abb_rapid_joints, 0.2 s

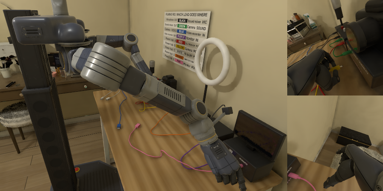R joints 71 95 -125 74 -126 48 -53, 508 -606 103, 37 1 -93, 0 -100 0, 67, tips 17 -9 124, 15 102 125, 6 44 74, -10 40 66, -22 39 59. L joints -1 84 -132 67 -103 92 -3, 513 159 28, 28 20 -94, 13 -98 -16, 1, tips 17 -34 106, 18 -56 108, 7 -45 63, -10 -43 56, -22 -42 51. Torso joints 577. Base. Camera 131 -900 567, 27 87 -43, 96 -29 0
T_ROB_R: MoveAbsJ [71.2,94.8,-124.9,74.2,-125.7,47.7,-53.2], vmax, fine, tool0;
T_ROB_R: g_MoveTo 67.2;
T_ROB_R: Set_thumb [16.6,-9.2,124.1];
T_ROB_R: Set_index [14.9,102.5,124.7];
T_ROB_R: Set_middle [6.4,43.5,74.1];
T_ROB_R: Set_ring [-10.0,40.2,65.8];
T_ROB_R: Set_little [-21.7,39.3,59.4];
T_ROB_L: MoveAbsJ [-0.8,84.2,-132.2,67.4,-103.4,92.2,-2.7], vmax, fine, tool0;
T_ROB_L: g_MoveTo 1.5;
T_ROB_L: Set_thumb [16.6,-34.2,106.4];
T_ROB_L: Set_index [18.5,-56.5,108.2];
T_ROB_L: Set_middle [6.6,-44.9,62.8];
T_ROB_L: Set_ring [-10.2,-43.0,56.0];
T_ROB_L: Set_little [-21.9,-41.6,51.0];
Set_torso [577.5];
Set_base [0.0,0.0,0.0];

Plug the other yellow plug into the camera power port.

T_ROB_R: g_MoveTo 70.6;
T_ROB_R: Set_thumb [15.9,-11.4,123.5];
T_ROB_R: Set_index [15.3,105.7,124.2];
T_ROB_R: Set_middle [6.5,43.9,73.6];
T_ROB_R: Set_ring [-10.0,40.1,65.8];
T_ROB_R: Set_little [-21.4,39.2,58.7];
T_ROB_L: g_MoveTo 0.0;
T_ROB_L: Set_thumb [17.2,-39.6,103.9];
T_ROB_L: Set_index [19.3,-51.0,105.5];
T_ROB_L: Set_middle [6.6,-44.9,63.3];
T_ROB_L: Set_ring [-10.6,-42.7,55.7];
T_ROB_L: Set_little [-21.3,-41.8,51.7];
